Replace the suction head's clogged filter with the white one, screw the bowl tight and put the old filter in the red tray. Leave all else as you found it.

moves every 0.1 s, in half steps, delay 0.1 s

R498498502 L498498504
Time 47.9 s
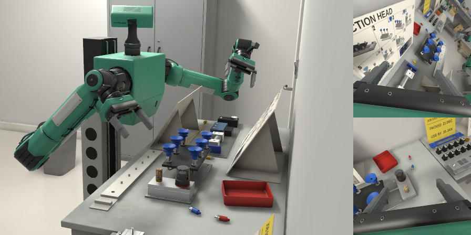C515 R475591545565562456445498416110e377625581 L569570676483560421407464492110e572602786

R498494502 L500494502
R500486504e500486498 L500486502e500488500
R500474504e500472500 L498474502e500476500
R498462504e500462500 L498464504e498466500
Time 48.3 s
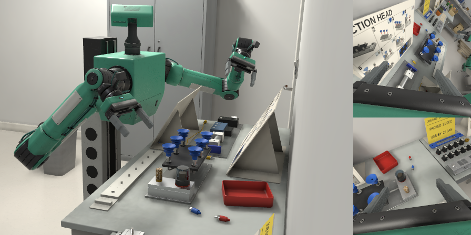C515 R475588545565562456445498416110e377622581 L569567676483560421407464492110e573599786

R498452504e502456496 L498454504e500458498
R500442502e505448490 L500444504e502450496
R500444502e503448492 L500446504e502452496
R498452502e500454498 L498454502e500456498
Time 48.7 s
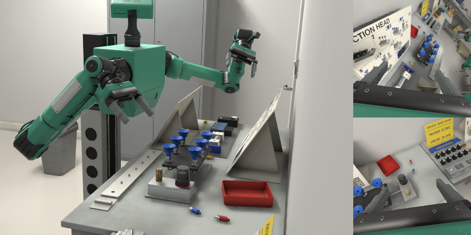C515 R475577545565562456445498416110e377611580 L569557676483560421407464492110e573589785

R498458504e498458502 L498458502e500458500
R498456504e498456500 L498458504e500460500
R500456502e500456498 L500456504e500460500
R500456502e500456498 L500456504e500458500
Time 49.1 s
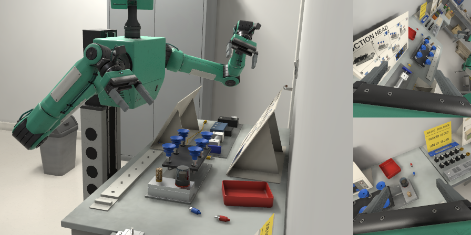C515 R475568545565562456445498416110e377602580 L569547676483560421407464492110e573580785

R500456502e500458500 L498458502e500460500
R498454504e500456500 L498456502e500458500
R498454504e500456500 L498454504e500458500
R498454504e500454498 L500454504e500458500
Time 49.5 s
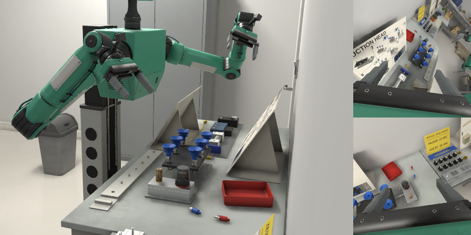C515 R475558545565562456445498416110e377593580 L569538676483560421407464492110e573570785

R500454502e500454498 L500456504e500458500
R500456502e500456500 L498458504e500458500
R498464504e498460506 L498464504e498464502
R498474504e496472506 L498474504e498474502
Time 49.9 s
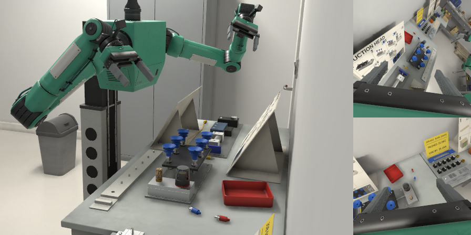C515 R475550545565562456445498416110e377584581 L569529676483560422407464492110e573562786

Re498484502 Le498488502
L500496502
hold
hold
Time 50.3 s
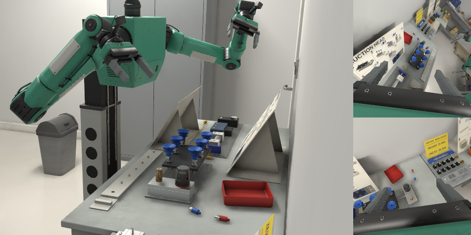C515 R475549545565562456445498416110e377582581 L569528676483560421407464492110e572560786

hold
hold
R498496504 B500496500
B500487500
B500476500
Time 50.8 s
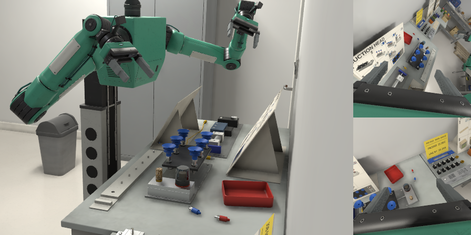C515 R475548544565562456445497416110e376582579 L568528676483559421407463492110e571560784

B500465501
B500455501
B500448500
B500442500
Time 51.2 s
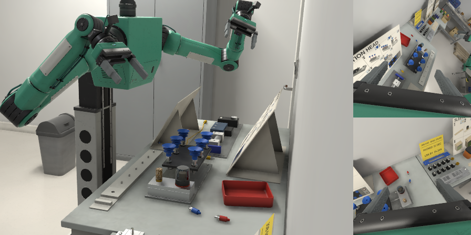C515 R469548529565562456445498416110e369582562 L562528660484559421407463492110e564560767

B500437501
B500434501
R498498500 B501433501
B501434501
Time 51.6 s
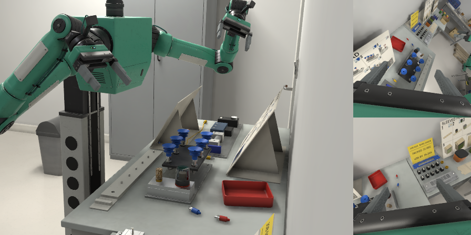C515 R458548503565562456446498416110e359582536 L552528635484560421407464492110e554560741

B500438500
B500443500
B500449501
B500457501
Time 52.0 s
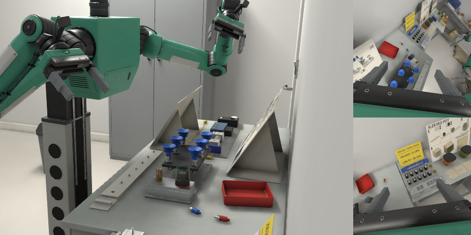C515 R449548478565562457446498416110e350582512 L542528610484560421407464491110e544560718

B500467500
B500478500
B500488500
hold
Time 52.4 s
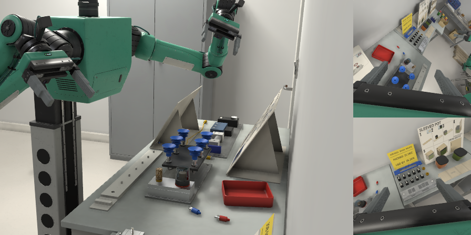C515 R444549466565563457446498416110e346582502 L537528598484560422407464491110e540560709

hold
hold
hold
L496498498
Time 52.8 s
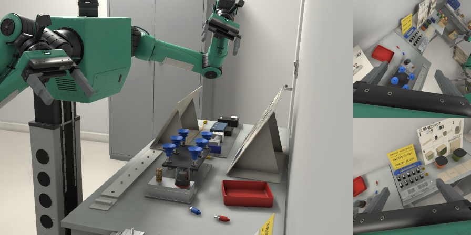C515 R444548467565562456446498416110e346582502 L537528599484560421407463491110e540560708

R498498502
R502500506502500500500
R507504509504500498500
R513508509508500497500e510506495
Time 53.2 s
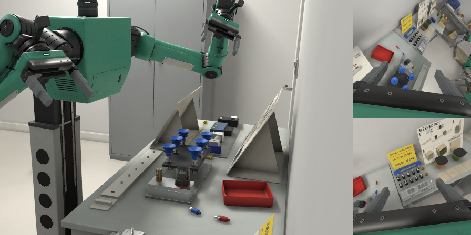C515 R444549467565563457446499416110e346582502 L537528599484560421407464491110e540560708

R519512510510500495500e516510495
R525518512514502495500e521510494
R529522516518502495500e523512492
R534524521521502494500e527514492
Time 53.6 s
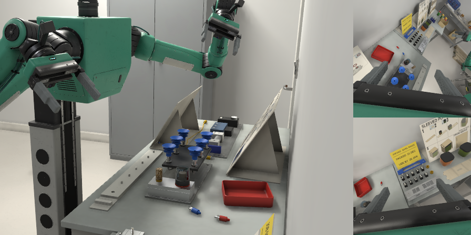C515 R450552469567565463445509417110e350585501 L537528598484560421407464491110e540560708

R540526523525502494500e531514490
R546530528527500494500e533514491
R552532532528500496500e539516487
R557532539530502496500e545516486
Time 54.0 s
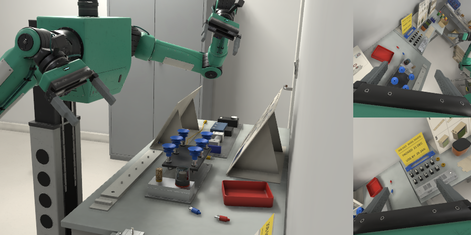C515 R459559473569568475445526421110e357588499 L537528599484560421407464491110e540560708

R563532545532502497500e549514486
R564534551534502499500e551514486
R566532557534500501500e555512484
R567530562534500503500e559510485
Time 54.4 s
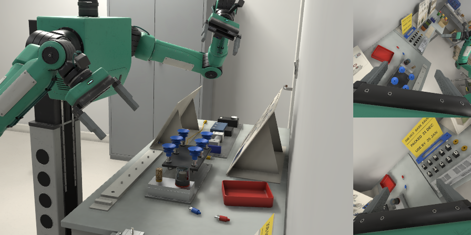C515 R473567483569571491444546431110e368591496 L537528599484560421407464491110e540560708

R569530568536502505500e564508483
R568530574536502507500e565506485
R568528578533502511500
R564526581531502512500
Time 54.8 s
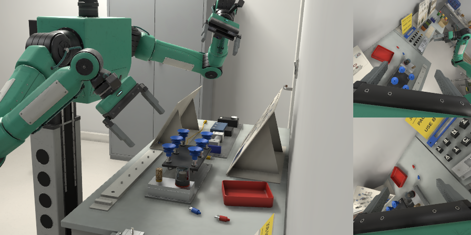C515 R489575497566575509440559446110e382592493 L537528599484560421407464491110e540560708

R560526583529502516500e572492484
R556526585527504518500e570484481
R550524584523504520500e570482481
R542526584520506522500e571480486
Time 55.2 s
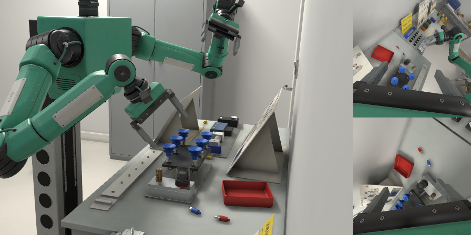C515 R502581515556579524431560460110e397590489 L537528599484560421407464491110e540560708

R536526579516506523500e569476485
R530526575514508525500e567470485
R525528570510510527500e565466487
R519530562506512527500e561464489
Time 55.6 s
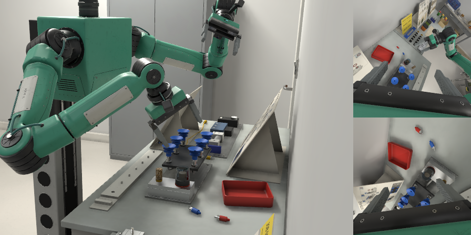C515 R510588531542586530418550471110e411584486 L537528599484560421407464491110e540560708

R514530553502512526500e557462488
R507530545500514526500e555460490
R503530536498516524500e549458490
R500532528494516524500e547458492
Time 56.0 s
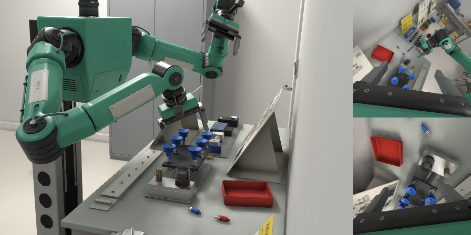C515 R513595542527592528407533481110e423575483 L537528599484560421407464491110e540560708

R496530520492516521500e541458493
R495528512490518519500e539456495
R494526504488518519500e535458495
R492524497489518517500e530460496
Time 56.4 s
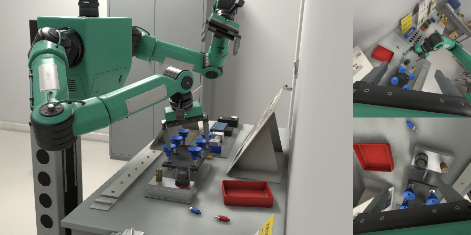C515 R513602545515597519402517493110e431565482 L537528599484560421407464491110e540560708

R490522495489518515500e526464498
R491520491489516513500e524464498
R491518489489516511500e522468500
R493514487489514509500e518470499 L498498502
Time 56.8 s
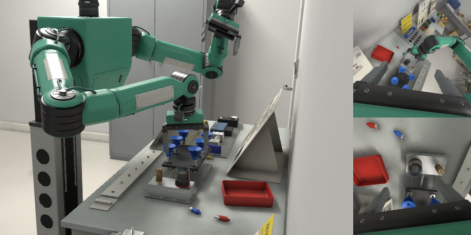C515 R511607543506599509400506505110e435557481 L537528599484560421407464491110e540560708

R493512487489512507500e514474499
R493508489492510505500e514478501
R493506489494508506500e510484501
R495504492494506504500e508488501
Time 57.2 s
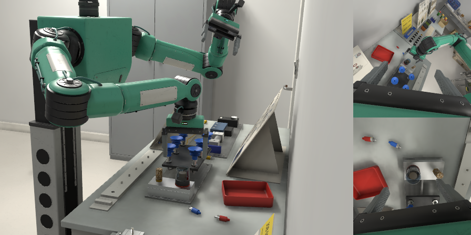C515 R510610541501600502401501514110e438552481 L537528599484560421407464491110e540560709

R496502496496504502500e506494500
hold
hold
hold
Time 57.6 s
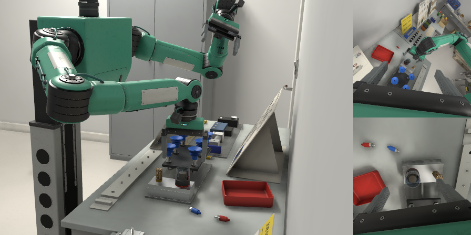C515 R509611540500600500401500516110e438551481 L537528599484560421407464491110e540560709

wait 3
R496496502
hold
hold
R498502502500500500466
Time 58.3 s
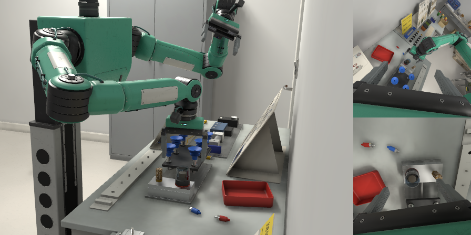C515 R509610540500600500401500516110e438551481 L537528599484560421407464491110e540560709

R498522502
R498542502500500500460
R498550502500500500475
R498548502
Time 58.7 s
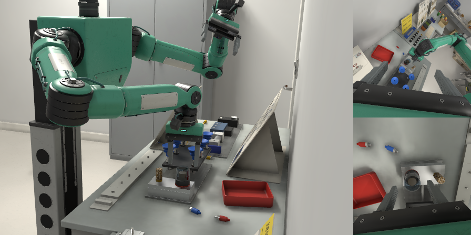C515 R509618540500600500401500516062e438555482 L537528599484560421407464491110e540560709

R496542502
R498534502
R498520502
hold
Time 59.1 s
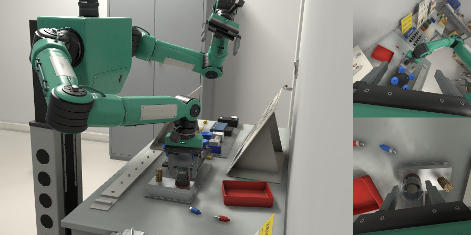C515 R509626540500600500401500516062e438559482 L537528599484560421407464491110e540560709

hold
R498498502500500498460
R498498502500500500460
R498498500500500500460
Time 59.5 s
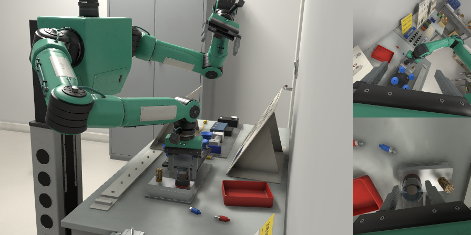C515 R509626540500600500401500516042e438559482 L537528599484560421407464491110e540560709

R498496500500500500460
R498496500500500500490
R498496500500500500490
R498496500500500500490
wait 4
R498496500500456500500
R498496500500410500500e508482499
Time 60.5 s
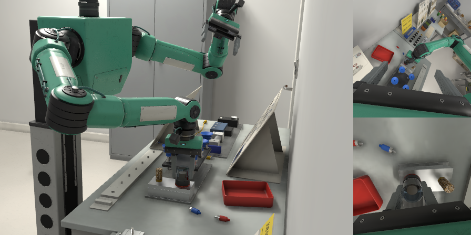C515 R509626540500600500400500504042e438558482 L537528599484560421407464491110e540560709

R498496500500390500500
R498496500500388500500
R498496500502390500500
R498496500502390500500e508480499
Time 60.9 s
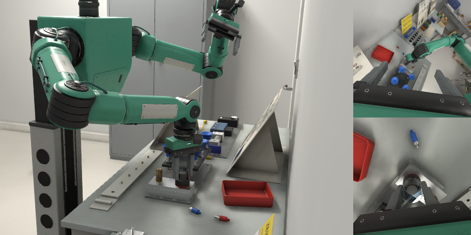C515 R509626540500600500429500429042e439555482 L537528599484560421407464491110e540560709

R498496500502390500500
R498496502502390500500
R498496502502390500500
R498496502502390500500
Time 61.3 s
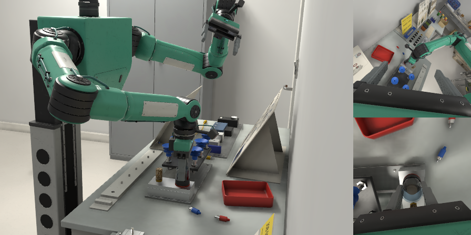C515 R509626540500600499504499400042e440551482 L537528599484560421407464491110e540560709

R498498502502390500500e508484501
R498498500502390500500
R498498500504390500500
R498498500504390502500
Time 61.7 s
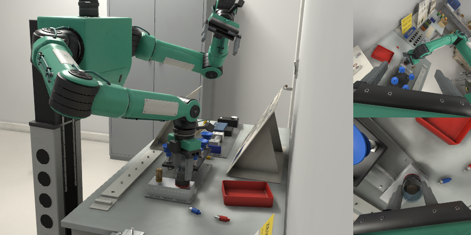C515 R509626540501600499577499436042e441548482 L537528599484560421407464491110e540560709

R498498500502390502500e508484501
R498498500502390502500
R498498500502390502500
R496498500502390502500
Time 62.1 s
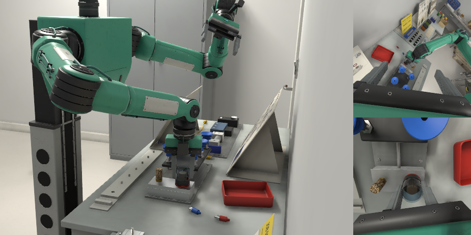C515 R509626540501600499599499513042e442545482 L537528599484560421407464491110e540560709

R496498500502390502500
R496498500502390502500e510482503
R496498500502390502500
R496498500500392502500
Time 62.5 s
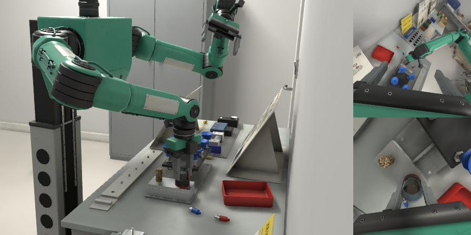C515 R509626540501600500558500582042e443542482 L537528599484560421407464491110e540560709

R498498500500392502500
R498498500500390502500
R496498500500390502500
R496498500500398502500e508488503
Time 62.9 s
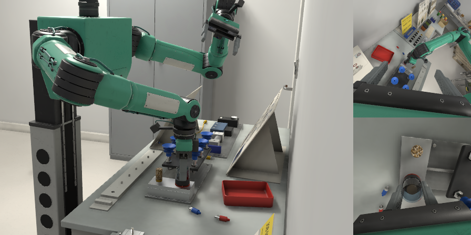C515 R509626540501600500479500598042e443541482 L537528599484560421407464491110e540560709

R496498500500436502500
R496498500500476502500
hold
hold
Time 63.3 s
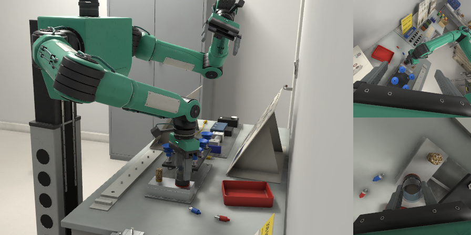C515 R509626540501600500452500588042e444540482 L537528599484560421407463491110e540560709

R498498500500502502510
hold
hold
R498498502500500500500
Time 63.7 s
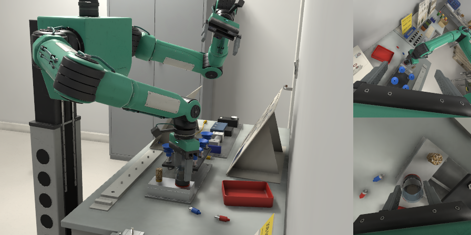C515 R509626540500600500453500588052e444539482 L537528599484560421407464491110e540560709

R498498502500508500500
R498498502500546500500
R498498500498588500500
R498498500498608500500e500506500
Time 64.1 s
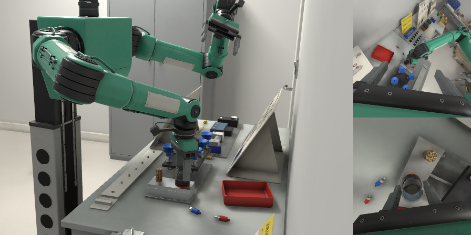C515 R509626540500600500485500599052e443541482 L537528599484560421407464491110e540560709

R498498502500610500500
R498498502500610500500
R498498502500612500500
R498498502500612500500
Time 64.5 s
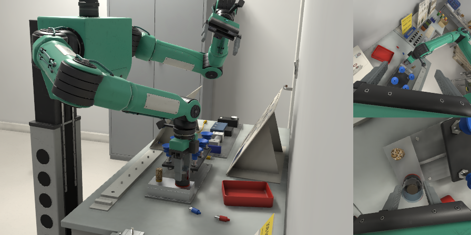C515 R509625540500600500563500578052e443543482 L537528599484560421407464491110e540560709

R498500500498610500500e502508502
R500498500498610500500
R500496502500612500500
R498498502500612500500
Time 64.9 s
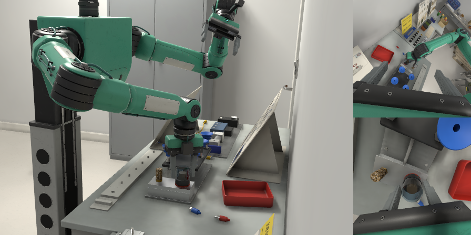C515 R509625540500600500600500505052e442545482 L537528599484560421407464491110e540560709

R498500502498610500500
R498500502498610500500e502510502
R498498502500612500500
R498498500500612500500
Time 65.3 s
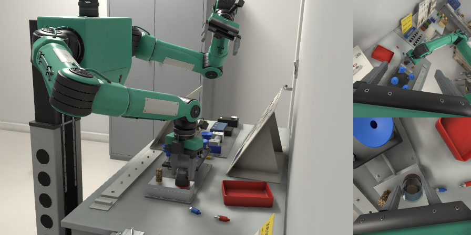C515 R509625540500600500571500429052e441548482 L537528599484560421407464491110e540560709

R498498500498610500500
R498498502498610500500e500512502
R498498502500610500500
R500498502500612500500
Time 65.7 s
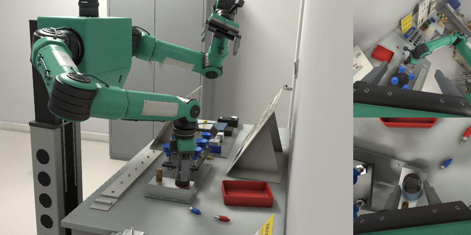C515 R509625540500600500495500400052e440551482 L537528599484560421407464491110e540560709

R498498502498612500500
R498498502498612500500e500510502
R498498500500604500500
R498498500500564500500
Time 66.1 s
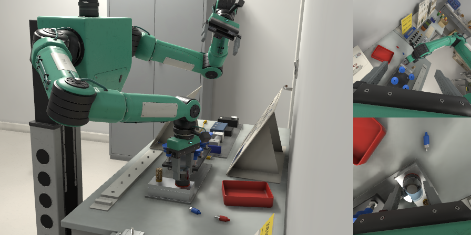C515 R509625540500600500424500435052e439554482 L537528599484560421407464491110e540560709

R498500500500522500500
hold
R498498502500500500460
R498498502500500500460
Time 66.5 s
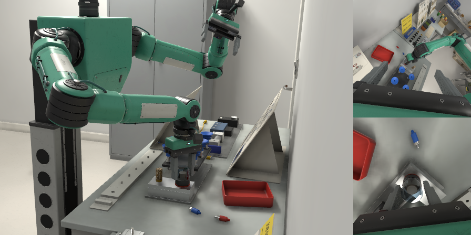C515 R509626540500600500417500443044e438555482 L537528599484560421407464491110e540560709

R498498502500500500460
R498498500500500500490
R498498500500492500490
R498498500500452500490
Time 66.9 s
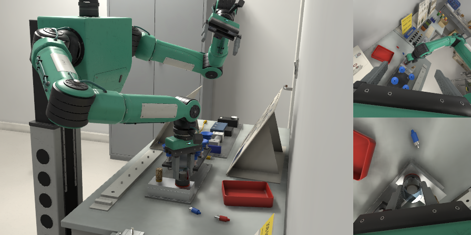C515 R509626540500600500419501442041e438555482 L537528599484560421407464491110e540560709

R498498500500412500500
R498498500500392500500
R498498500500388500500e510482501
R498498500500390500500
